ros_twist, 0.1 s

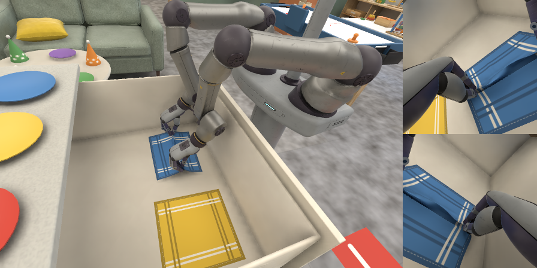R 428 -182 509, -1 1 -100, 98 -18 -1, 0, tips 17 41 138, 23 55 138, 6 53 138, -12 53 133. L 462 14 509, -3 0 -100, -98 18 3, 0, tips 16 -41 138, 23 -55 138, 6 -53 138, -12 -52 134. Camera 686 489 1186, -40 -61 -68, -88 45 11

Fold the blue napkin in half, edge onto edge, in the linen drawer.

right_twist: {linear: {x: -0.014, y: 0.003, z: 0.124}, angular: {x: 0.00, y: 0.21, z: 0.00}}
right_gripper: {position: 0.000}
right_thumb: {thumb_x: 0.000, thumb_y: 0.000, thumb_z: 0.000}
right_index: {index_x: 0.000, index_y: 0.000, index_z: 0.000}
right_middle: {middle_x: 0.000, middle_y: 0.000, middle_z: 0.000}
right_ring: {ring_x: 0.000, ring_y: 0.000, ring_z: 0.000}
left_twist: {linear: {x: -0.011, y: -0.002, z: 0.125}, angular: {x: 0.08, y: 0.22, z: 0.00}}
left_gripper: {position: 0.000}
left_thumb: {thumb_x: 0.000, thumb_y: 0.000, thumb_z: 0.000}
left_index: {index_x: 0.000, index_y: 0.000, index_z: 0.000}
left_middle: {middle_x: 0.000, middle_y: 0.000, middle_z: 0.000}
left_ring: {ring_x: 0.000, ring_y: 0.000, ring_z: 0.000}
